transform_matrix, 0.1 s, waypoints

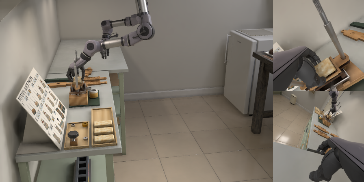R 335 -283 93, 0 0 -100, 12 99 0, 66, tips 15 6 124, 24 87 125, 5 87 125, -11 40 66, -27 38 59. L 366 377 135, 0 0 -100, -96 -27 0, 43, tips 15 -17 124, 23 -74 125, 5 -75 125, -12 -42 56, -28 -39 51. Base. Camera -214 2067 757, 12 -92 -37, -99 -12 -2
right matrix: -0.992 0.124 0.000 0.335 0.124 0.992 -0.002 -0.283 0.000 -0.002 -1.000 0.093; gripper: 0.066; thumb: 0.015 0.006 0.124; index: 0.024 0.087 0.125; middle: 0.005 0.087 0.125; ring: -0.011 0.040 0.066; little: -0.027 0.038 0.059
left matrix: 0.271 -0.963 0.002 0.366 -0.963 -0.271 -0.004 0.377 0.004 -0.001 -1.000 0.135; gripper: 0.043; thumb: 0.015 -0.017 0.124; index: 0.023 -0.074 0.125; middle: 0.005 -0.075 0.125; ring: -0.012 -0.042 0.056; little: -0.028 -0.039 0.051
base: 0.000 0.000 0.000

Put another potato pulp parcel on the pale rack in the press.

right matrix: -0.991 0.137 -0.002 0.335 0.137 0.991 -0.003 -0.283 0.001 -0.003 -1.000 0.093; gripper: 0.067; thumb: 0.015 0.005 0.124; middle: 0.005 0.088 0.125; ring: -0.011 0.040 0.065
left matrix: 0.271 -0.963 0.003 0.366 -0.963 -0.271 -0.003 0.378 0.004 -0.002 -1.000 0.132; gripper: 0.028; thumb: 0.017 -0.039 0.120; index: 0.022 -0.063 0.123; middle: 0.005 -0.063 0.122; ring: -0.011 -0.041 0.057; little: -0.027 -0.039 0.052
